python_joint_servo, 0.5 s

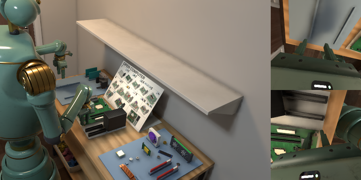R joints 8 0 -33 107 56 -142 165, 331 -72 42, 1 -1 -100, -97 -24 -1, 29. L joints 16 48 -15 112 100 -132 76, 384 360 131, 0 0 -100, 0 -100 0, 58. Torso joints 389. Base. Camera -188 -1030 964, 58 62 -53, 78 -62 11
right.servo_j([0.146, -0.006, -0.574, 1.864, 0.984, -2.477, 2.873])
right.gripper.move(0.029)
left.servo_j([0.285, 0.834, -0.261, 1.956, 1.738, -2.311, 1.319])
left.gripper.move(0.058)
torso.move(0.389)
base.move(0.000, 0.000, 0.000)

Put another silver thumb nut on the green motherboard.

right.servo_j([0.155, 0.008, -0.511, 1.961, 1.197, -2.714, 2.800])
right.gripper.move(0.026)
left.servo_j([0.285, 0.836, -0.259, 1.957, 1.740, -2.311, 1.319])
